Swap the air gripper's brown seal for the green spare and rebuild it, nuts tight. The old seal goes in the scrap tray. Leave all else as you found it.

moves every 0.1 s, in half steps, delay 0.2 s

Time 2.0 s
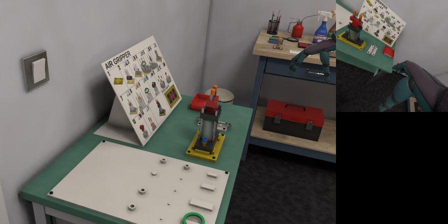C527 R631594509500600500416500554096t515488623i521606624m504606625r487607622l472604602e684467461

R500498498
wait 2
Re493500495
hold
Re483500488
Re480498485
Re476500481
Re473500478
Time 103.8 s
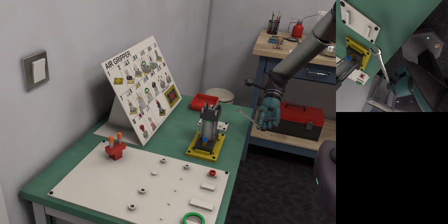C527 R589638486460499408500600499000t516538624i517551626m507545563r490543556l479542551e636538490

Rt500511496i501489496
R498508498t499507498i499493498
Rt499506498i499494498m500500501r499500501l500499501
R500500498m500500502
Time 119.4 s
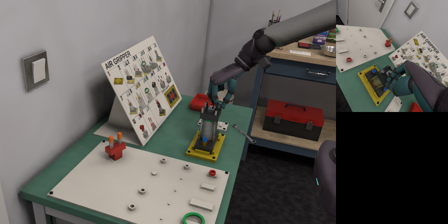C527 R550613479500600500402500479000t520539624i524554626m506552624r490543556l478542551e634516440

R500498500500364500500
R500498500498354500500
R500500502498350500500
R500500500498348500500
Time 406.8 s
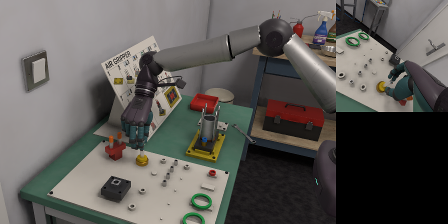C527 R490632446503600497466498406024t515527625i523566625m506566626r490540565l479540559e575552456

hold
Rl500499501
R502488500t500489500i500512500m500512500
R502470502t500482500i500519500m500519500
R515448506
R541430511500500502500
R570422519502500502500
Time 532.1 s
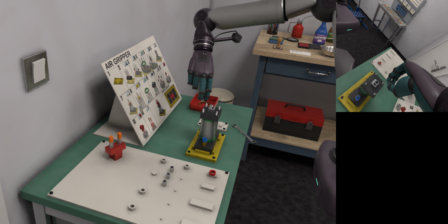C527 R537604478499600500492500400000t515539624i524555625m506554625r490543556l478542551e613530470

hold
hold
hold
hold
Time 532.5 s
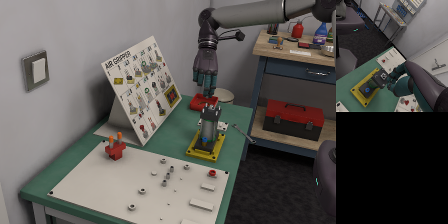C527 R540605483500600500492500400000t515539624i524555625m506553625r490543556l478542551e614530471

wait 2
R502510500
R502520500
R502524500
R502524500
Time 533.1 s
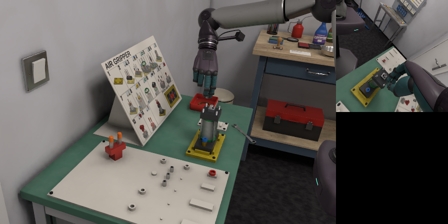C527 R540606483500600500492500400000t515539624i524555625m506553625r490543556l478542551e613531472

R502520498
R502516498
hold
hold
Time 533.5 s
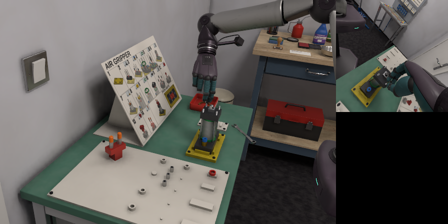C527 R540610483500600500492500400000t515539624i524555625m506553625r490543556l478542551e613531472

hold
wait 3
Rt500510497m500496498
hold
hold
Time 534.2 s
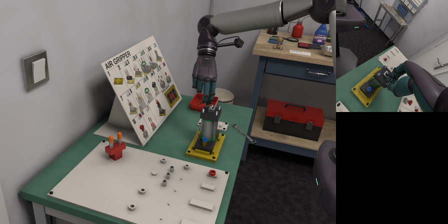C527 R540611483500600500492500400000t515539624i524555625m506553625r490543556l478542551e613531473

R502504500
R502508500500502500500
R502510500
R502510500
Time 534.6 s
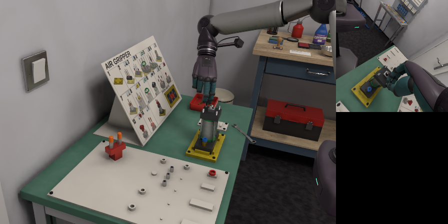C527 R540611483500600500492500400000t515539624i524555625m506553625r490543556l478542551e613531473

hold
R502502498498508500500
R502498498500546500500
R502498498500588500500
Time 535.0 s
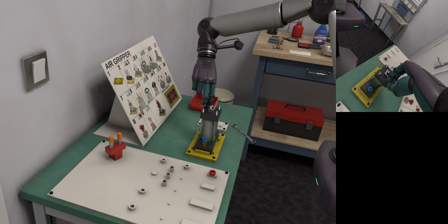C527 R540613483500600500491500400000t515539624i524555625m506553625r490543556l478542551e612532473

R502498496500622500500
R502498498500638500500
R502498498500640500500
R502498498500632500500t501511496i499496499m500497498
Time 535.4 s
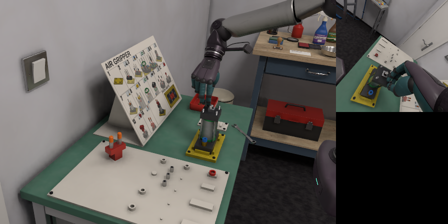C527 R540613483501600500440500420000t514538624i524554625m506553625r490543556l478542551e621524464

R502498498500618502500
R502498498500602502500
R502498498502586502500
R502498498502574502500
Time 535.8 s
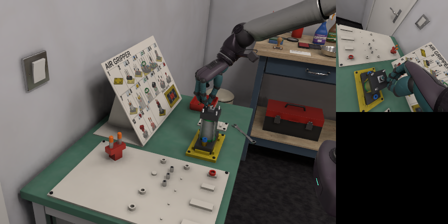C527 R540613483501600499403501476000t514539624i524554626m506554625r490543556l478542551e629518450

R500498498502566502500
R500498498500560500500
R500498500500556500500
R500498500500556500500
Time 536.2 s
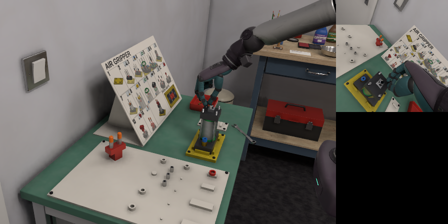C527 R541613483500600500401500515000t514539624i524555626m506554625r490543556l478542551e632516441

R500498500502554500500
R500498500502556500500
R500498500500556500500
R500498500500556502500
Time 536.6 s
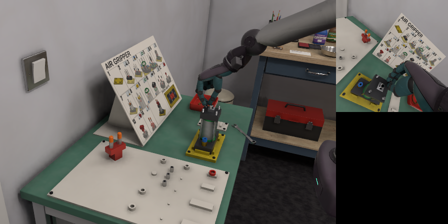C527 R541613483501600500410501543000t514539624i524555626m506554625r490543556l478542551e633515437

R500498500500556502500
R500498500502556500500
R500498500502558500500
R500498502502558500500t502510496i499495498
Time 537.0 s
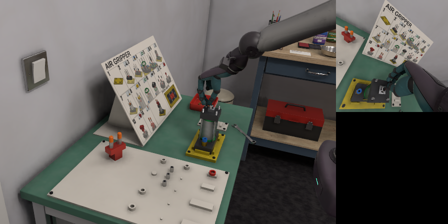C527 R540613482500600499427501568000t514539624i524555626m506554625r490543556l478542551e631515434

R500498502502562500500
R500498502500568500500
R500498502500580500500
R500498502500594500500
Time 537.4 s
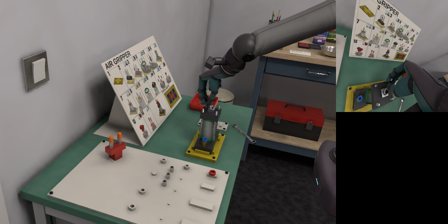C527 R540613482501600500453501588000t514539624i524554625m506554625r490543556l478542551e627516433

R500498502500612500500
R500498502502626500500
R500498500502638498500t503512496
R502498500500644498500
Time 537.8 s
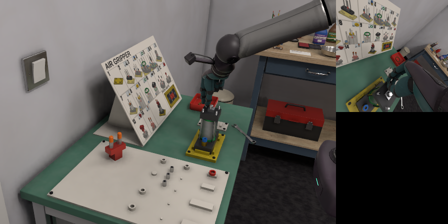C527 R540613482500600499508501600000t514538624i524554625m506554625r490543556l478542551e615519432

R502498500500648498500
R502498500498642498500t502509497i499497499m500497499
R502498500498604498500t501503500i500499500m500499500
R502498500498560500500t500499500i500501500m500501500
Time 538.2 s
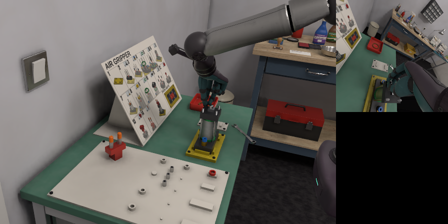C527 R540613482500600501576500565000t514539624i524554625m506554625r490543556l478542551e597527433

R504498501498526500500t500497500i500503500m500503500
Rt500495499i500505499m500505499
Rt500496500i500504500
hold
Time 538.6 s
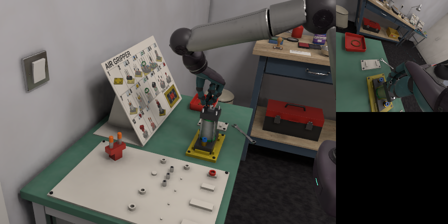C527 R540612483500600500590500543007t514535624i524557625m506557625r490543556l478542551e592531434

Ri500503500m500502500r500498504l500499502
Rt501500500i499502500m500502501r500499503l501497503
Rt501500500r500498507l501498505
Rl500499503
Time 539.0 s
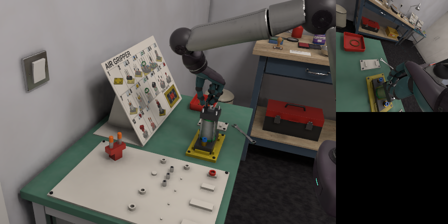C527 R540612483500600500590500543013t514533624i524561625m506560625r490542558l478540553e591531434

Rr500500504l500500502
Rt500499500r500500502l500500502
Rr500500502l501499502
Rl500500502
R502498500500498500500r500500502l500500502
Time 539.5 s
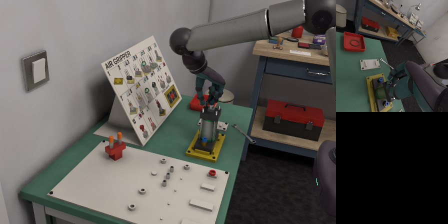C527 R540613483500600500590500543014t515532624i524561625m506561625r490541564l479539558e591531434

R502490500500482500500r500499501
R504480501500458502500
R504474501500422502500
R506472501500388502500
R504480499500364500500
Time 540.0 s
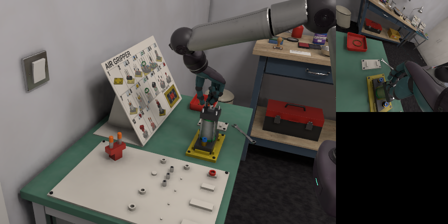C527 R540611483500600500584500554014t515532624i524561625m506561625r490540566l478539559e596528433

R504488499502354500500
R502494498502350500500
R504496499502352500500
R504498499502362500500
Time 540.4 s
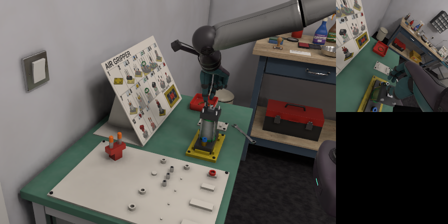C527 R540608483500600499528501596014t515532624i524561625m506561625r490540566l478539559e615519431

R504498499502372502500
R504498499502386502500
R504496501501404504500e553494513
R504496502501416504500
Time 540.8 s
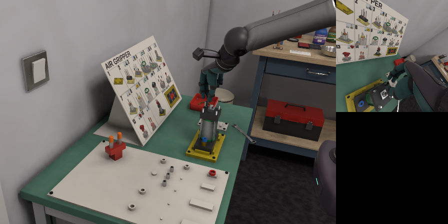C527 R540608482501600499455502589014t515532624i524561625m506561625r490540566l478539559e630516432

R503496504501424504500
R501498504502426502500e515500522
R499496506502428502500
R501496506500426502500e507504541
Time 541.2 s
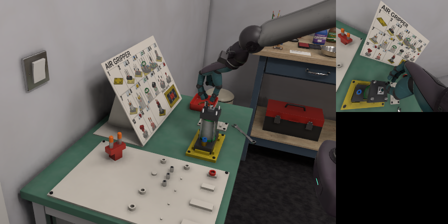C527 R541608482501600499419501559014t515532624i524561625m506561625r490540566l478539559e635515435

R499498504500422502500
R500504502499412504500
R500510502499402504500
R500516502499400504500e483520599
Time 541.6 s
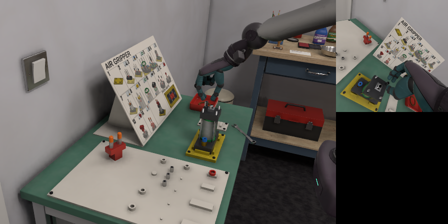C527 R541609483502600500403502522014t515532624i524561625m506561625r490540566l478539559e635516441

R500522502499404504500e481526604
R502518502498426504500
R502512500t500501500i500498500m500498500
Rt500504500i500495500m500495500
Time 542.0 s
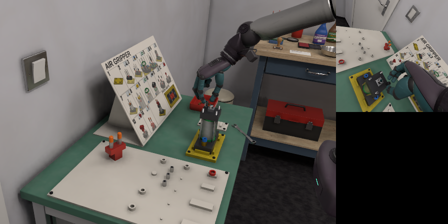C527 R540611483500600500405500470014t515532624i524561625m506561625r490540566l478539559e632519456

R502502498500492500500m500495500
Rt500504500i500495500m500495500
Rt500504500i500495500m500495500
Ri500495500m500495500
